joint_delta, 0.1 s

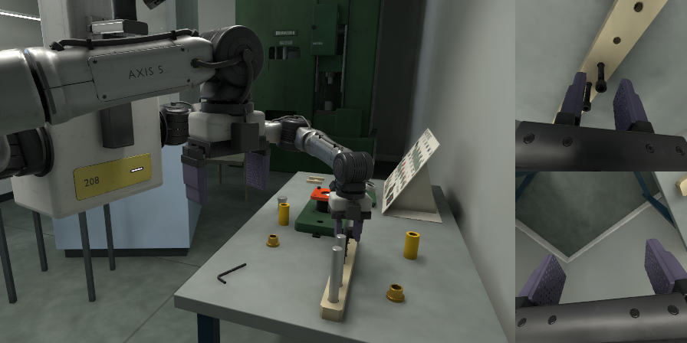R joints 107 33 -87 99 106 -100 86, 504 -126 1139, 0 0 -100, 30 95 0, 94. L joints 82 51 -89 94 84 -85 -16, 553 306 909, 0 0 -100, 86 51 0, 35. Torso joints 293. Base. Camera 791 -517 1288, -50 82 -26, 85 52 1

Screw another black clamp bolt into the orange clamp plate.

R500500500500500500500500 L494500499500496506501500 B500500500
